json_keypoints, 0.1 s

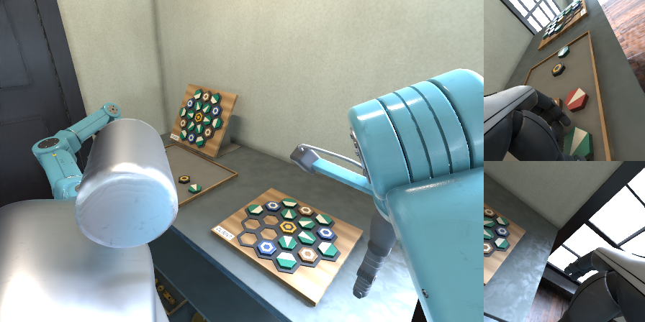R 482 -297 296, 0 0 -100, 100 0 0, 96, tips 15 -12 123, 21 106 124, 4 106 125. L 386 646 40, 0 0 -100, -69 72 0, 46, tips 15 -16 124, 21 -77 125, 4 -77 125. Base. Camera 199 -374 550, 51 73 -46, 83 -56 3
{"right": {"points": [481.6, -297.2, 415.7, 423.6, -297.3, 295.7, 539.6, -297.2, 295.7], "thumb": [15.1, -11.9, 123.1], "index": [21.2, 105.6, 124.3], "middle": [4.1, 106.2, 125.3]}, "left": {"points": [386.1, 646.3, 160.3, 363.2, 669.9, 40.3, 408.6, 622.6, 40.3], "thumb": [15.0, -16.4, 124.3], "index": [20.9, -76.7, 125.3], "middle": [4.0, -77.3, 125.4]}, "base": [0.0, 0.0, 0.000]}

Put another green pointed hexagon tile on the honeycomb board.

{"left": {"points": [386.8, 645.8, 158.7, 362.4, 670.6, 38.8, 411.0, 620.7, 38.7], "thumb": [14.9, -14.4, 124.3], "index": [20.9, -79.6, 125.3], "middle": [4.0, -79.2, 125.4]}, "base": [0.0, 0.1, 0.000]}
